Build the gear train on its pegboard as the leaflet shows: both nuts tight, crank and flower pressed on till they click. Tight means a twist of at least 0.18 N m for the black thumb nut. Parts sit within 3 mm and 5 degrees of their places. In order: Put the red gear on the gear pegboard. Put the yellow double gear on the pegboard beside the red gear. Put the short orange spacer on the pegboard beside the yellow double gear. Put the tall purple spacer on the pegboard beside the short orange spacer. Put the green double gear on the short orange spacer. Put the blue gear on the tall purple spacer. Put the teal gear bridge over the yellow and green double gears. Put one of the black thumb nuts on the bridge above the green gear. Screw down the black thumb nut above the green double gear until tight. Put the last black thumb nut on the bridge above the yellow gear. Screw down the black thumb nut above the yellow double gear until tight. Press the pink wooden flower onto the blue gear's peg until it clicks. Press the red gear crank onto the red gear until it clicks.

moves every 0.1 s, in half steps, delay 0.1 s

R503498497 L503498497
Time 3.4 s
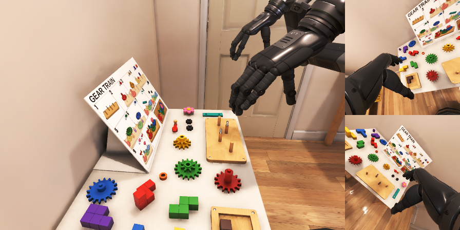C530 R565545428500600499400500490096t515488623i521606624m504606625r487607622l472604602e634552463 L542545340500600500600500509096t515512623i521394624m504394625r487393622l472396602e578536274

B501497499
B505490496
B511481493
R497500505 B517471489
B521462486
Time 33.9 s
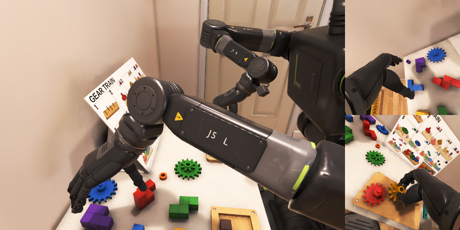C530 R538599401498600498401498512015t515532624i524562625m506562625r490543556l478542551e539533470 L465581317500600500599500517096t515512623i521394624m504394625r487393622l472396602e557546281

R501510502
R501510502
R501510502
R501508502
R501508502
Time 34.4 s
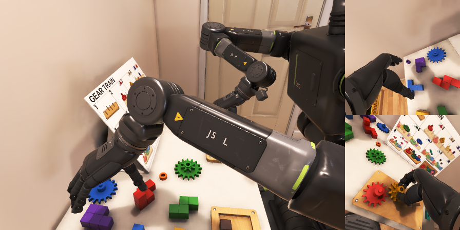C530 R538602401498600498401498512015t515532624i524562625m506562625r490543556l478542551e539535470 L465581317500600500599500517096t515512623i521394624m504394625r487393622l472396602e557546281

R501508502
R501510502
R501510502
R501508502
R504508502t501507498i499495498m500497499
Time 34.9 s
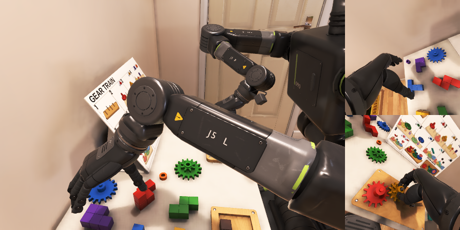C530 R538605401498600498401498512015t515532624i524562625m506562625r490543556l478542551e538537470 L465581317500600500599500517096t515512623i521394624m504394625r487393622l472396602e557546281

R504510502t500501500i500500501m500499500
R503508503t500499500i500501500m500501500
Rt500498500i500501500m500502500
Rt500498500i500502500m500503500
Rt500498500i500503500m500503500
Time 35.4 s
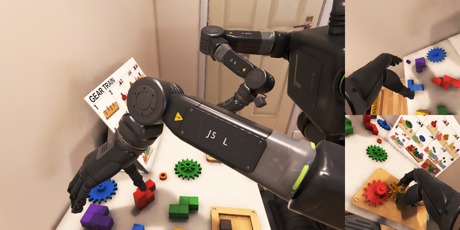C530 R538607401498600498401498512019t515529624i524564626m506564625r490543556l478542551e538539470 L465581317500600500599500517096t515512623i521394624m504394625r487393622l472396602e557546281

Rt500493500i500509499m500508500r500500503l500499503
Rt500493500r500499504
Rt500494500i500505500r500498507l501498506
Rl501499503
R499490498r500500504l500500503e500488497
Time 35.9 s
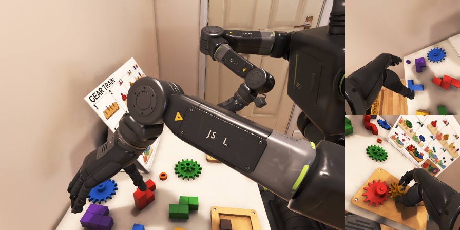C530 R538607401498600498401498512035t515522624i524573625m506572625r490541561l478540555e538539470 L465581317500600500599500517096t515512623i521394624m504394625r487393622l472396602e557546281

R493468495r500500502l500500502e503474497
R477454485m501500500r500500502
R454460468500496500500
R433474452500494500500r500500502l500500501
R424488443500494500500
